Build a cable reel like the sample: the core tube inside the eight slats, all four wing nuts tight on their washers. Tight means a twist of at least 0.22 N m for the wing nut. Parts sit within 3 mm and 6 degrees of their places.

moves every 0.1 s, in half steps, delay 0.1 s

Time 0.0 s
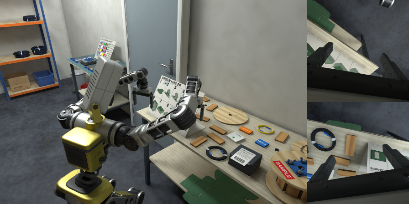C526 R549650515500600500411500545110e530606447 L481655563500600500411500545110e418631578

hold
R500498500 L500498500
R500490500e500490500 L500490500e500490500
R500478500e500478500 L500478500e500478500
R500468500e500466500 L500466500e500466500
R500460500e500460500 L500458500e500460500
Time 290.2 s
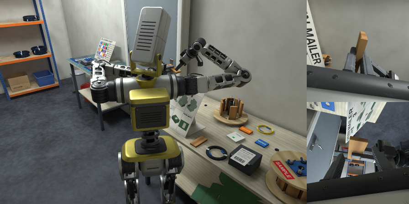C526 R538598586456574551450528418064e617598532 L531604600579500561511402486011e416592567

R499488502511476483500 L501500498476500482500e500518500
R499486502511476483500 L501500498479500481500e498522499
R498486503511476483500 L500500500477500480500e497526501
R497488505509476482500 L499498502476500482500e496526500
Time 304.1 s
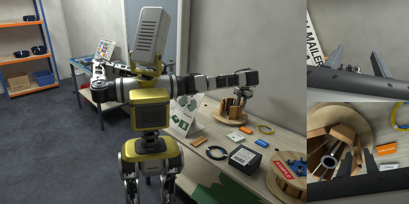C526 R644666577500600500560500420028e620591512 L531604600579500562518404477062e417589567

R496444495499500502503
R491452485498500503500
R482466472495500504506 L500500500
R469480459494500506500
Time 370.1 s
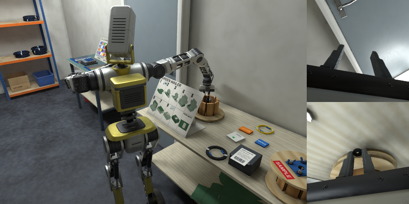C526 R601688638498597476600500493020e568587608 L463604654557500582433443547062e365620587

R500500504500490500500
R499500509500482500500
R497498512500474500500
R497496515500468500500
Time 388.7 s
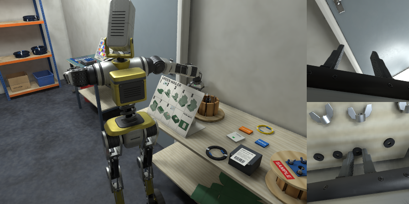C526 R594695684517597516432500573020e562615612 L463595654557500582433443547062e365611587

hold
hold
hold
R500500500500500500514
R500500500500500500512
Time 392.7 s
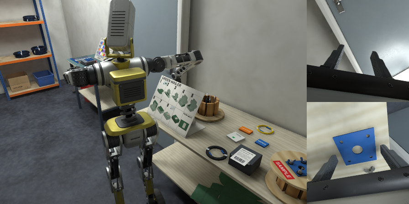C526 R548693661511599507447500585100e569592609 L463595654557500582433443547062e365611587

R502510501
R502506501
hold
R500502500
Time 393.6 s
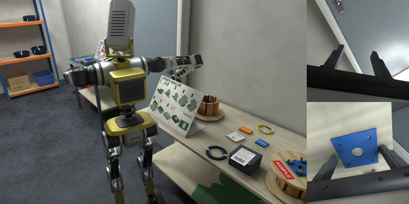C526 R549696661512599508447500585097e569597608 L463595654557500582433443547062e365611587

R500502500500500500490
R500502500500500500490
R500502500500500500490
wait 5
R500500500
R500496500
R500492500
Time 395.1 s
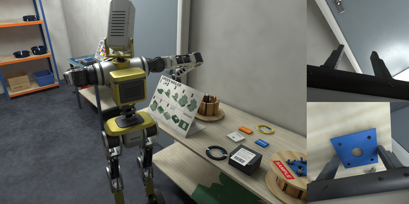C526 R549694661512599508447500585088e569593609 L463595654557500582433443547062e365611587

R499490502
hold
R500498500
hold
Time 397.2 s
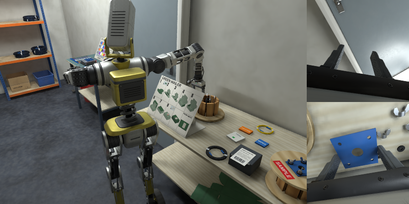C526 R592684662510599508439500579088e569580608 L463595654557500582433443547062e365611587

R570508469
R568510465
R564512467
R558516469
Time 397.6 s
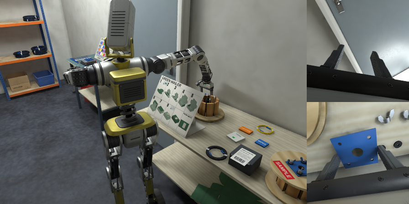C526 R607686656511599509438500579088e570583607 L463595654557500582433443547062e365611587

R547518471
R534520477
R520518484
R511512490
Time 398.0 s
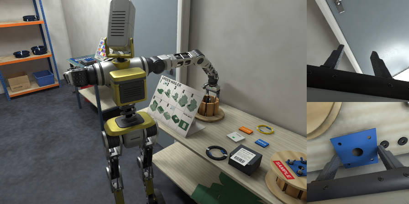C526 R617690650511599509438500579088e570590606 L463595654557500582433443547062e365611587

R506506494
hold
hold
hold
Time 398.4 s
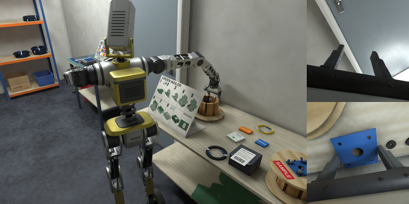C526 R618692649511599509438500579088e570592606 L463595654557500582433443547062e365611587

R497502501
R497506501
R499510502
R501512503
R499512502
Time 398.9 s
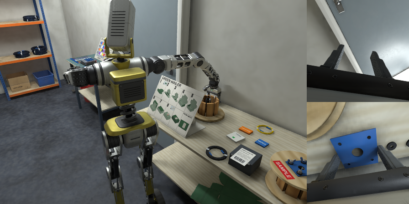C526 R618693649511599509438500579088e570594607 L463595654557500582433443547062e365611587

R500510500
R500504500
R500500500
hold
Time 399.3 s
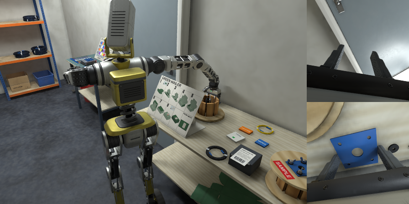C526 R618696649511599509438500579088e570596607 L463595654557500582433443547062e365611587

R500500500
hold
R500498500499500502500
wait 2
R500500500500500500514
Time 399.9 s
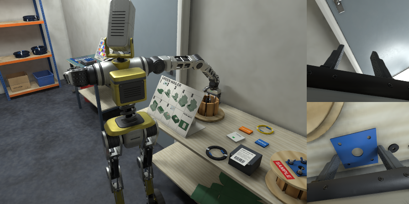C526 R618696649510599508438500579088e570597607 L463595654557500582433443547062e365611587

R500500500500500500512
hold
hold
hold
hold
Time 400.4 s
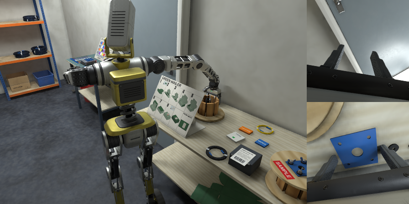C526 R618696649510599508438500579100e570597607 L463595654557500582433443547062e365611587

R500494500
R497488501500500500495
R492474505
R485464509500500500489
R473458516501500498500
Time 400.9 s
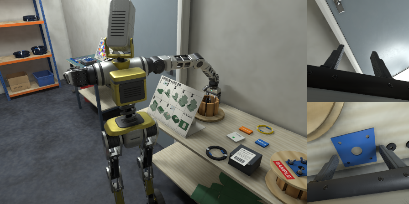C526 R618693649510599508438500579095e570594607 L463595654557500582433443547062e365611587

R461462523502500497489
R452468531503500495500
R444476535506500494492
R437486538508500491500
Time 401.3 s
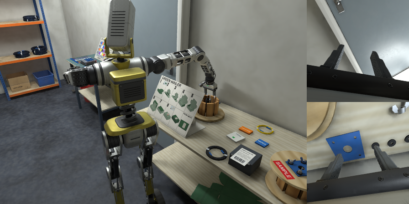C526 R610685654513599510438500579073e570582606 L463595654557500582433443547062e365611587

R435494539509500489492e484468521
R433500538510500488500e479472529
R435502534510500488494e473474535
R436502533510500488500
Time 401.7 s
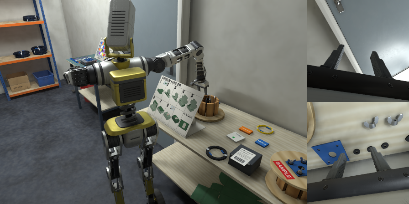C526 R596683662521596516438500579057e567575610 L463595654557500582433443547062e365611587

R438504529511500486500e459478549
R440506523511500486500e463486543
R443508518511502486500
R449508517514502485500
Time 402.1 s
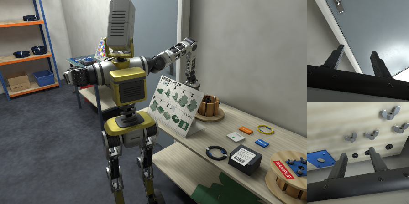C526 R583684669530592523438501578051e559571620 L463595654557500582433443547062e365611587

R446510520517500480503
R440510523520500477500e526560486
R444506524520500477500e508556503
R454502523517500480494e484534525
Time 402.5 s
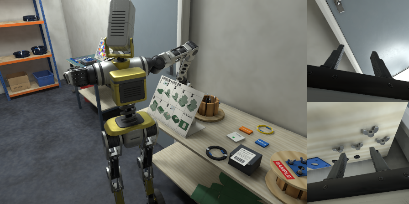C526 R570686673543584533438500579054e562579618 L463595654557500582433443547062e365611587

R463502517511500486500
R472502510507500493500
R485504505
R494502501501498498500
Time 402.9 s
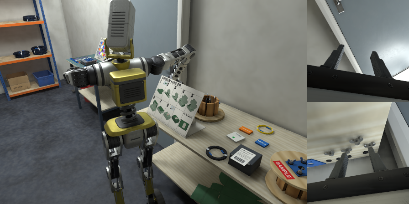C526 R562686676552575540438500579048e558584624 L463595654557500582433443547062e365611587

hold
R501500498500500500500
hold
hold
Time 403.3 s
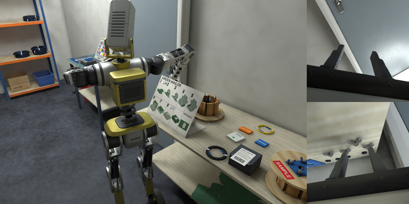C526 R562687676552575541438500578048e557584625 L463595654557500582433443547062e365611587

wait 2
R504500498 L497500501 B500500503
R507500497 L494500501 B500500506
R506500494500502500500 L493500500500498500500 B500500508
R510500492 L491500499 B500500510
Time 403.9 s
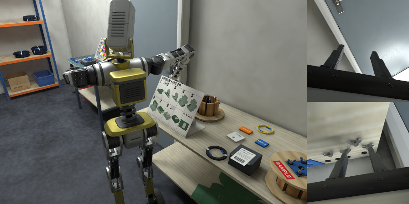C526 R561687677552575542438500578048e557584625 L462595655557500582432443546062e364611586

R515500488500504500500 L491500499500498500500 B500500513
R519500486500504500500 L490500501500498500500 B500500516
R523500484500504500500e509498489 L492500502500496500500 B500500517
R525500483500506500500e503490495 L493500500 B500500517
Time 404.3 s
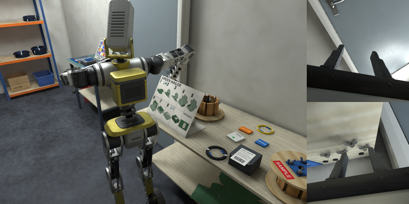C526 R559687678551575542437500577048e556585626 L456595654552500585430443543062e362612581

R527500480500506500500e502486497 B500500517
R530500476500506500500e502486497 L497500501 B500500518
R532500476500506500500e503486495 B500500517
R531500477500508500500e503488495 B500500516
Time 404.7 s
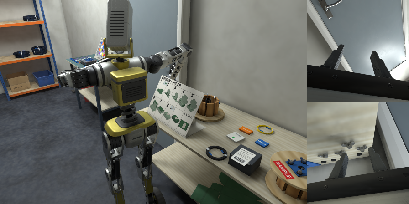C526 R558687679551575543436500577048e553582630 L449595654547500589427443538062e359612576

R530500479500508500500 L503500499 B500500514
R530500479500506500500 L504500500 B500500513
R528500482500504500500 L507500500500502500500 B500500510
R523498484500504500500 L509500501 B500500507
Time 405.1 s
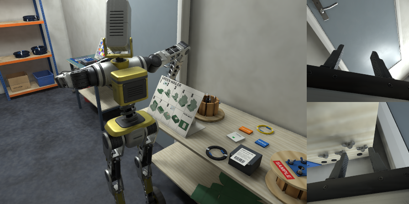C526 R558687679551575542436500577048e549580633 L444595654543500590426443535062e358612572

R519498486500504500500 L509500501500502500500 B500500504
R515500488500504500500 L511500502500502500500
R513502491e507502493 L511500502500504500500
R509502494500502500500 L507500500
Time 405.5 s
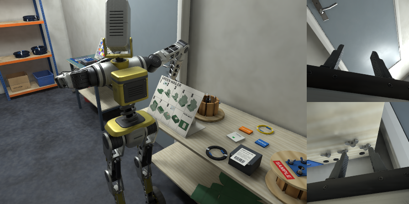C526 R560687677552575542437500578048e548578634 L444595654543500590426443535062e358612571

R505500496 L503500499
R504498498 L503498499
R501500498
hold
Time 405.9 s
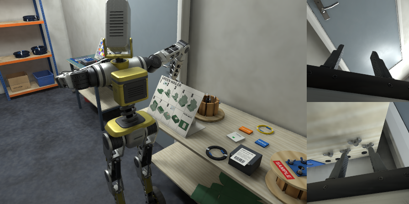C526 R562687676552575541438500578048e549578633 L445595654544500590426443536062e359612572

hold
hold
Re510504492
Re521510483
Re524514477
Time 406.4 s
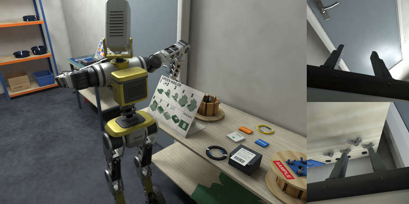C526 R562687676552575541438500578048e549578632 L445595654544500590426443536062e359612572

Re521514478
Re520512480
Re515512484
Re515512484
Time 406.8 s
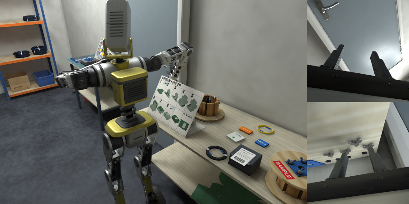C526 R562687676552575541438500578048e554581628 L445595654544500590426443536062e359612572

hold
Re509508489
hold
Re509508489
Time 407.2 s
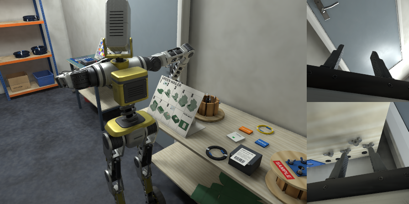C526 R562687676552575541438500578048e556583625 L445595654544500590426443536062e359612572

hold
Re509508489
hold
Re504508493
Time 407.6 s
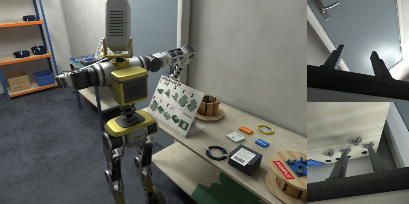C526 R562687676552575541438500578048e558585623 L445595654544500590426443536062e359611571

hold
Re507506493
hold
hold
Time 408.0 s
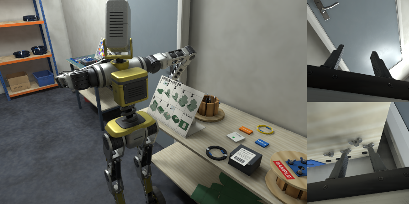C526 R562687676552575541438500579048e559586621 L445595654544500590426443536062e359611572

hold
hold
hold
R500502500
R500508500500500500503
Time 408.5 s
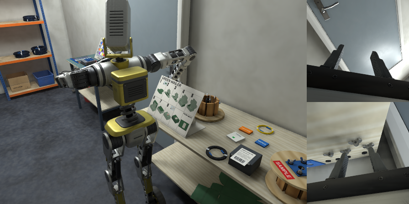C526 R562687676552575541438500578048e559586621 L445595654544500590426443536062e359611571

R500516500
R499522497500498500496
R499524497
R501524498
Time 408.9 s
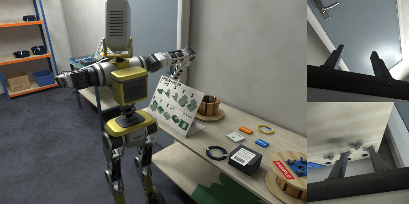C526 R562690676552575542438500578045e559589622 L445595654544500590426443536062e359611571

R500518500
R500510500
R499506502
hold
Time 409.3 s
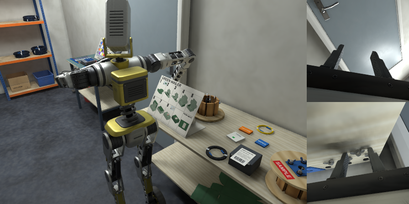C526 R562694676552575542437500578045e558591623 L445595654544500590426443536062e359611571

hold
R500500500
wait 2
R500500500501500498460
R500500500501500498460
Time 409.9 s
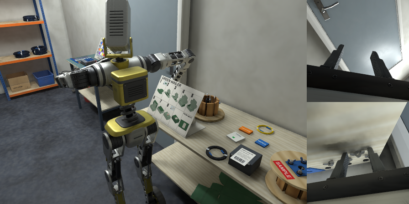C526 R562694676552575542437500578045e558592623 L445595654544500590426443536062e359611571

R498500499500500500462
R500500500
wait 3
R500498500
R500494500
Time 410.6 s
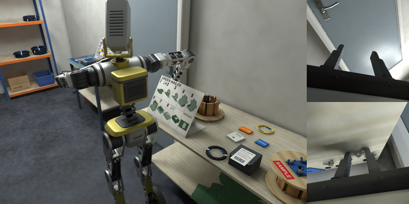C526 R562694676552574542437500578033e558592623 L445595654544500590426443536062e359611571

R500488500
R500486500
R500488500
R500492500
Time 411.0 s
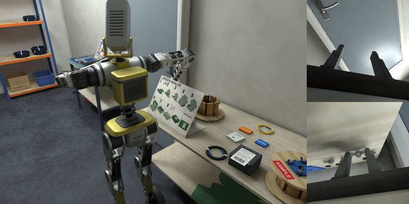C526 R562692676552574542437500578033e558590623 L445595654544500590426443536062e359611571

R500496500
hold
hold
R500492500
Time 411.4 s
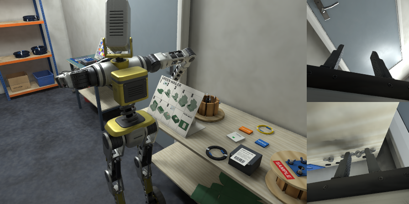C526 R562691676552574542437500578033e559590622 L445595654544500590426443536062e359611571

R502484501498498499500
R502476501497494498500
R503472499493492496500
R504476500488486490500
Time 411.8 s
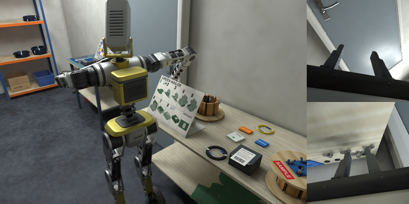C526 R562687676552574542435502576033e559587622 L445595654544500590426443536062e359611571

R505482503484482485500
R507492504480478483500
R507496504478476483500
R507500504478474483500
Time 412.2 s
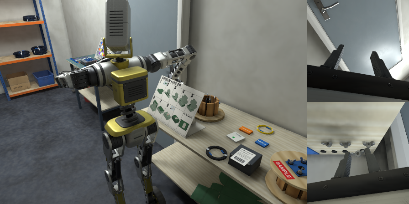C526 R563684677554574540426519565033e560585621 L445595654544500590426443536062e359611571

R507500504479474481500
R508500505479474481500
R508500505478474483500
R507500504478474483500
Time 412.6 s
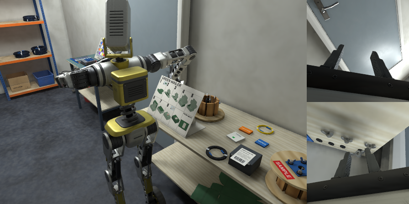C526 R565684678556573539419538545033e559586621 L445595654544500590426443536062e359611571

R507500504478474483500
R507500504478474483500
R508498505478474483500
R508498505478476483500
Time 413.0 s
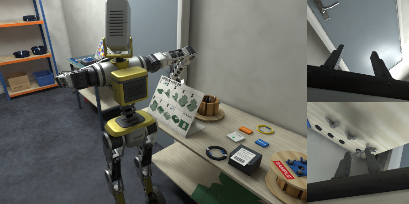C526 R566684678558573537418554521033e559586622 L445595654544500590426443536062e359611571

R507498504475476484500
R508500503475476484500
R509500504476474482500
R508500505476474485500
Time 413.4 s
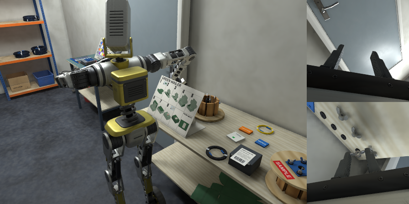C526 R568684679560572535424565495033e559587622 L445595654544500590426443536062e359611571

R508500505476474485500
R507498504476476485500
R505500503475476484500
R507500504475476484500
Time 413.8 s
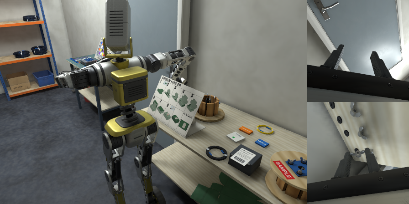C526 R570683680562571533435570470033e558588623 L445595654544500590426443536062e359611571

R508500505475474484500
R507498504474474485500
R505500503474476485500
R507500504474476485500
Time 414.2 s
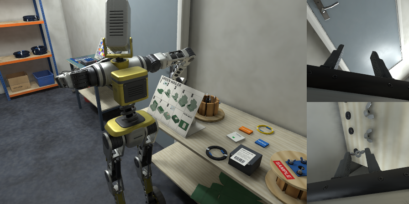C526 R571683681564570531452568445033e558589623 L445595654544500590426443536062e359611571

R507500504474476485500
R508498505475476486500
R508500505475476486500
R508500505473476487500
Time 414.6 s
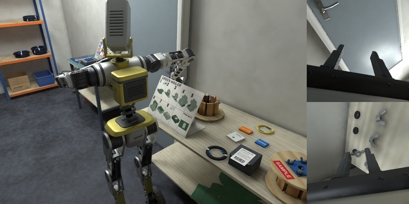C526 R573683682565570530470560426033e558591624 L445595654544500590426443536062e359611571

R507500504473476487500
R507498504473476487500
R507498504473476487500
R507500504473476487500
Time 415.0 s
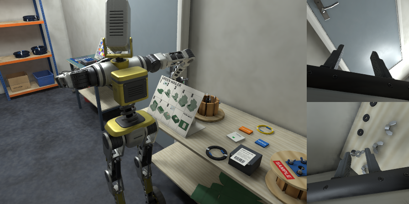C526 R575683683567569527490545411033e557592624 L445595654544500590426443536062e359611571

R507500504473476487500
R509500504473476487500
R508500505473476487500
R508500505472476489500
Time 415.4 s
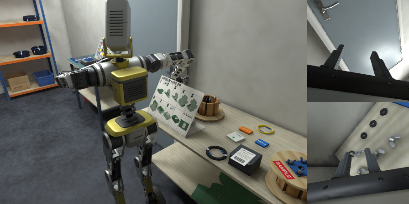C526 R576683684569568525510525404033e557593624 L445595654544500590426443536062e359611571

R507502504473478490500
R505508503478480490500
R503516502482484491500
R503522502487488494500
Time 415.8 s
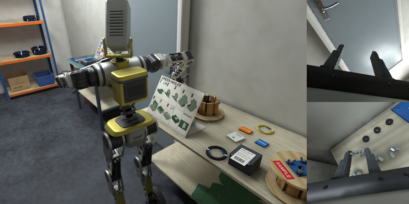C526 R578684685570567523526506404033e556595625 L445595654544500590426443536062e359611571

R502526501492494497500
R500524500497496498500
R499518502
R499508502500500500500
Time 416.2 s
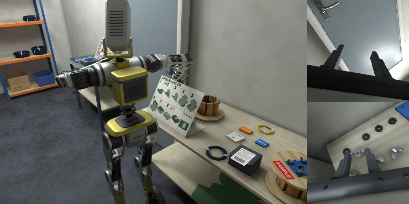C526 R578690685571567523531500405033e555600626 L445595654544500590426443536062e359611571

hold
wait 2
R501502498
R501506498
R501510498
